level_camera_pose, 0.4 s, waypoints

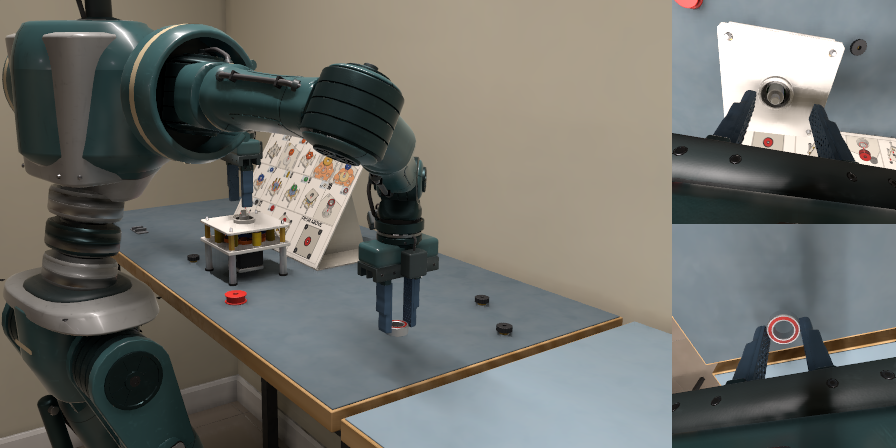R 89 389 987, 0 100 0, 84 0 55, 34. L -192 301 1426, 0 100 0, -48 0 88, 59. Base. Camera 455, 0 24 97, 100 0 0
R522597497500600500584500555034 L452575607500600500452500588059 B500500500

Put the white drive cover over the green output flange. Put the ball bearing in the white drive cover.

R502579527500600500584500555027 L440573617500600500496500600052
